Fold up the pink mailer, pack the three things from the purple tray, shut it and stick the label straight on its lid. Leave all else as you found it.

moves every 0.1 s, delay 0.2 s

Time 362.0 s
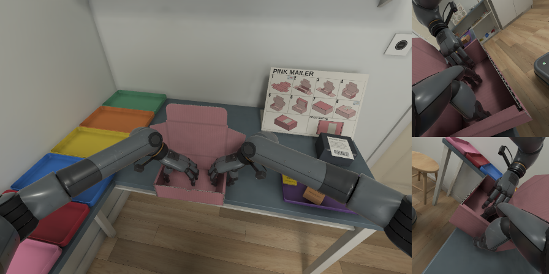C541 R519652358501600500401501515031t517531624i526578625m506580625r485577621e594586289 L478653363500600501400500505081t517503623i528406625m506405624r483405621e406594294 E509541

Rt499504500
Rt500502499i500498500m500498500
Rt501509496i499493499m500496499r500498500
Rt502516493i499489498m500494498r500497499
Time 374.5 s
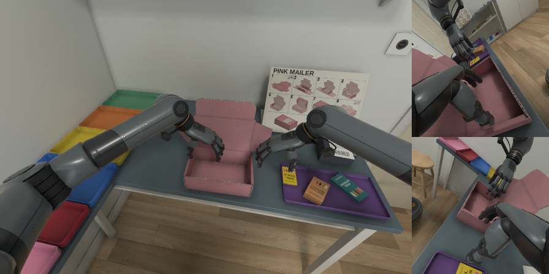C541 R564629358504600499406504533084t516496623i528597625m506597624r483597621e617571272 L498627369501600500400501503080t517502624i528405625m506405625r483405621e417587305 E509541

R533505492500510501500 L473493500500497496500
R534507492500510501500e512492479 L474494500500497497500
R533508492500510501500 L475495501500497497500
R531509492501510501500 L476496500500497497500
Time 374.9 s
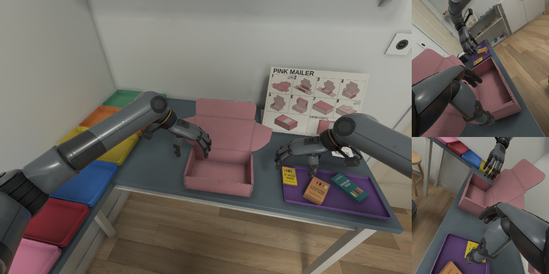C541 R579631354503600499412503547084t516496623i528597625m506597624r483597621e623568262 L487623369507600500400507499080t517502624i528405625m506405625r483405621e408586300 E509541

R528510493501509501500 L477498500500497497500
R526510494500508500500 L478499500499497497500
R523511496500506500500 L479500500499498497500
R522513497500504500500 L479500500500498498500
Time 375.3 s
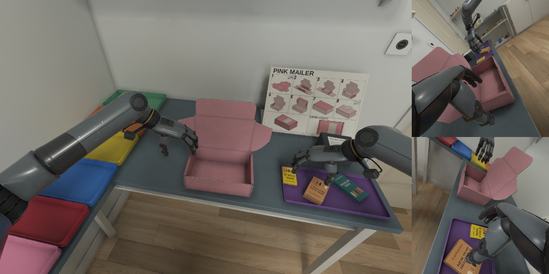C541 R592635352501600500419501559084t516496623i528597625m506597624r483597621e626567255 L477622369512599501401512494080t517502624i528405625m506405625r483405621e402586295 E509541

R520514497500504500500 L480500500500497498500
R516513497500504500500 L483499501500498498500
R510509497 L490499501500499499500
hold
